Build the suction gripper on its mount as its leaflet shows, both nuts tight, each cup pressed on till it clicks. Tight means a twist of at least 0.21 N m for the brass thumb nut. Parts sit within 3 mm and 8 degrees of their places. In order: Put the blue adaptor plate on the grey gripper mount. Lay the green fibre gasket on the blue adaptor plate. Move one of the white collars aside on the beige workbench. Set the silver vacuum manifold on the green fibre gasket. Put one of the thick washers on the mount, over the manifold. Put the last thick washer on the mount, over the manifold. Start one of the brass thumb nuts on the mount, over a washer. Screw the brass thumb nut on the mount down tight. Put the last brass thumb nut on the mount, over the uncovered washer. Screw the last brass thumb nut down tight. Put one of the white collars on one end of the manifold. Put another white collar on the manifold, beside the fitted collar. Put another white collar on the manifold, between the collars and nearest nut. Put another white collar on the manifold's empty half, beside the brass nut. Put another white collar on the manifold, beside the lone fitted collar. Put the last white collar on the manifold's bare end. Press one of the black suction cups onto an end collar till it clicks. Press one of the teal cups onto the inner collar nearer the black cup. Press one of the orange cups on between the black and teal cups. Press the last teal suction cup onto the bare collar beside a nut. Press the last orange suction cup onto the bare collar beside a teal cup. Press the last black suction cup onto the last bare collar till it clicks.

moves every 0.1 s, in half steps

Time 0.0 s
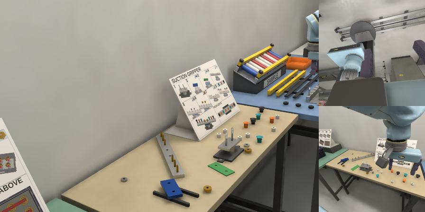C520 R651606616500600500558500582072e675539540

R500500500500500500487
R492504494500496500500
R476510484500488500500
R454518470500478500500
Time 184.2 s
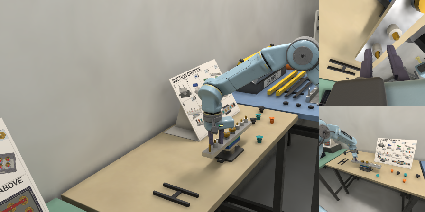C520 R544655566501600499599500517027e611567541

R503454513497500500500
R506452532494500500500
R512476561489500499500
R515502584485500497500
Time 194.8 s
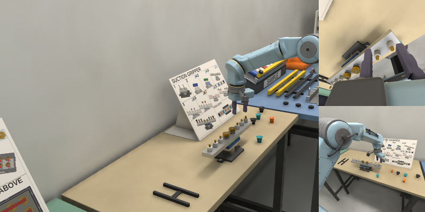C520 R575647623498600503592500540043e631569568

R553520591515492506500
R554520596516492507500
R553520594516490510500e543522545
R552518593515490508500
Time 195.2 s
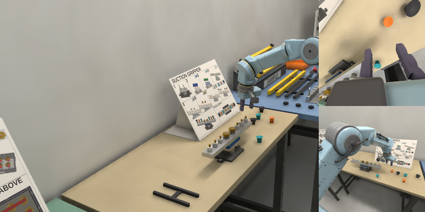C520 R588652646492598516588500547043e639574577

R551516595515490508500
R550518594515490508500
R553520591516492510500
R552520590515492511500
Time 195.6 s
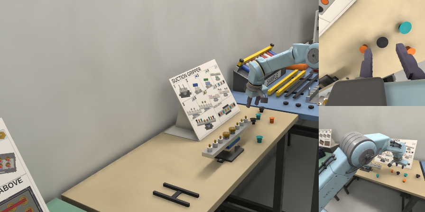C520 R598656664485596524585500553043e647581586

R552518590513490510500
R553518591513490510500
R552516590515490511500
R550516588515490511500
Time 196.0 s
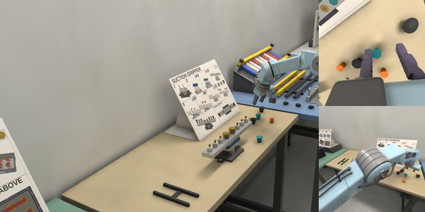C520 R611660686475591534580500560043e656593596

R548518582513492510500
R534522563509494508500
R520528536
R509524516503500503500
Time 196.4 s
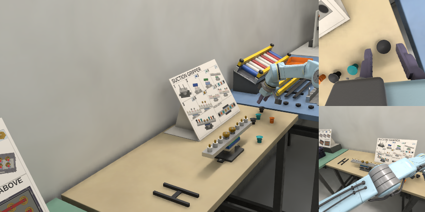C520 R619665699469587538577500564043e661609603

R501510504
hold
hold
hold
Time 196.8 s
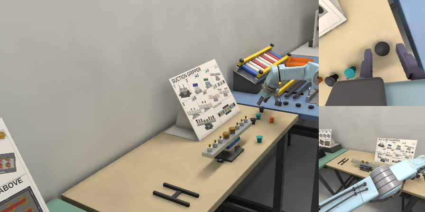C520 R620666700468586539577500564043e661609604

R500510503
R498520504
R498526504
R498524501
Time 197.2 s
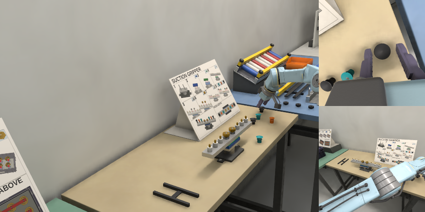C520 R619671701468586539577500564043e661612604

R499522498
R499520498500498500492
R503512503
R505504506
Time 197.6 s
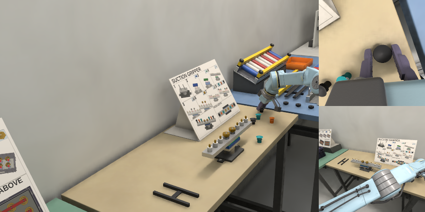C520 R620674701468586538577500564035e661614605

hold
hold
R500500500500500500465
hold
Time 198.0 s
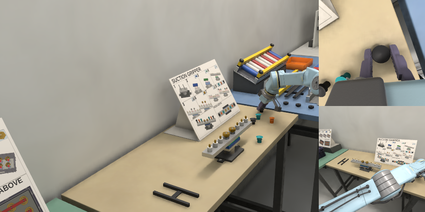C520 R620674701468586538577500564031e661615605

hold
hold
hold
hold
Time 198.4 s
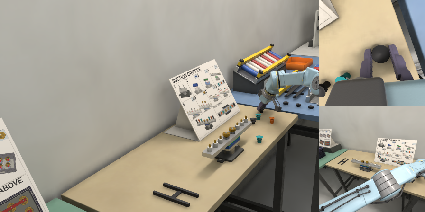C520 R620674701468586538577500564030e661615605

R498486494
R493472485
R483468464
R474476444
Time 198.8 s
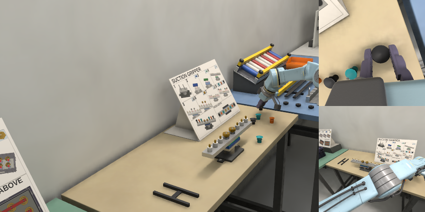C520 R617669696468586539577500564030e662607603

R465470427
R459462417
R457460411499500498500e493410451
R460464408
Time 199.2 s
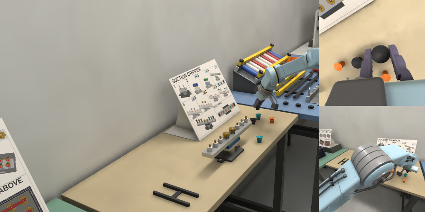C520 R609661678468586539577500564030e661586593

R461466410
R457462408
R458464413
R458468413
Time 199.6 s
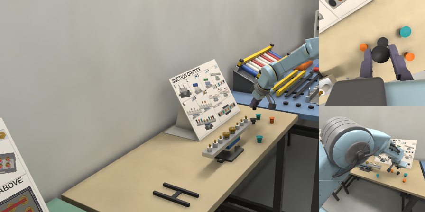C520 R599653658468587539577500564030e657571581

R457468411
R457466411
R458466413
R460466411
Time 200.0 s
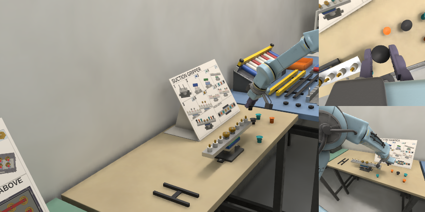C520 R590646638468587539577500564030e651559567

R461466413
R464468423
R472486445
R482508466
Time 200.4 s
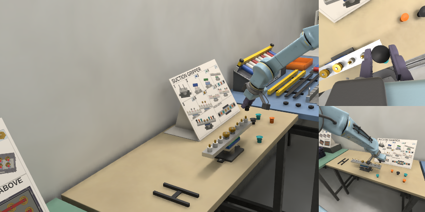C520 R583641623468587538577500564030e647552554

R490518485
hold
hold
hold
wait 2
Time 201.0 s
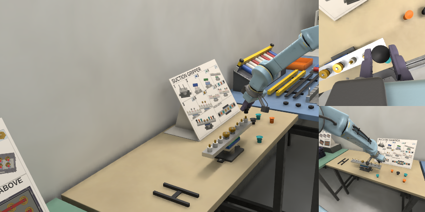C520 R583643622468587538577500564030e645553553

R500506500
R500510500
R499512498
R499512498
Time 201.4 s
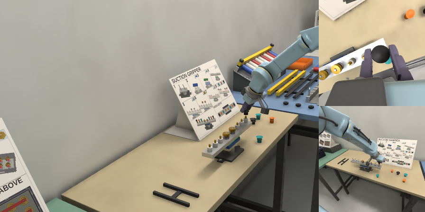C520 R582645622468587538577500564030e645553554

R500512500
R501510502
R502508499
R500508500
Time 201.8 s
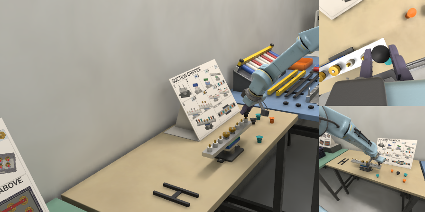C520 R582647622468587538577500564030e644554555

R500510500
R501512502
R500510500
R501510502
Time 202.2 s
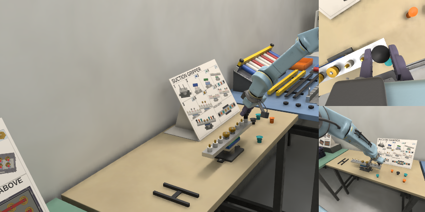C520 R582649622468586539577500564030e643555555

R500514500
R500520500
R500500500500500500500
R501500502499500498500
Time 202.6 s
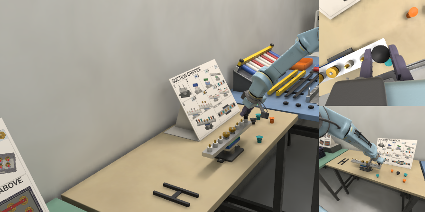C520 R582649622468586539577500564030e643554555

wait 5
R501502502
hold
hold
R500500500500500500500
hold
hold
hold
R500500500500500500515
R500500500500500500510
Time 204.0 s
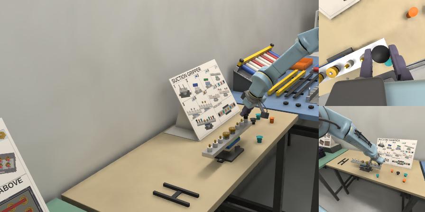C520 R582649622468586539577500564031e643555555

hold
hold
hold
R499500498
R496494498499502498500
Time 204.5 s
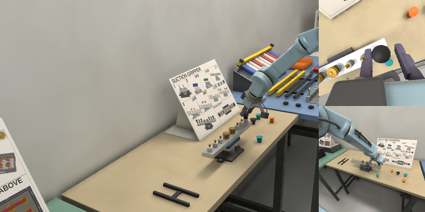C520 R582649622468586539577500564040e643555555

R496476498
R501462504499498498500
R512460521495496497500
R524476545491494492500
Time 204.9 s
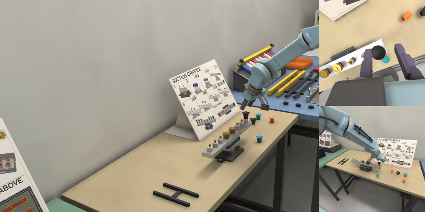C520 R583641625470588536576500565040e646553555

R538508567485490489500
R547536581483488486503
R551548585483488483500
R548548582484488484497
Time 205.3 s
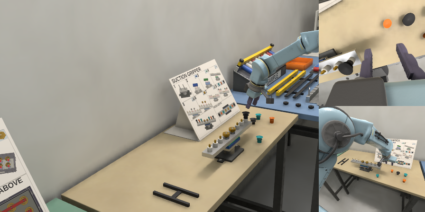C520 R594649642478595522570500572043e649563570

R548544582484488484500
R548544585483490483500
R544542581486490483500
R543542579487490485500
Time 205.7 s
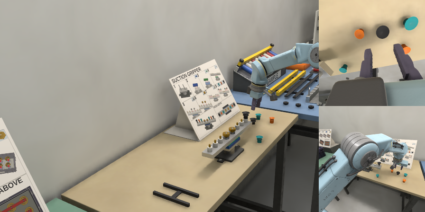C520 R603657658488599510564500577039e649580586

R537538569488492486500
R529534559491492486500
R523526549494492490500
R519522541495494491500
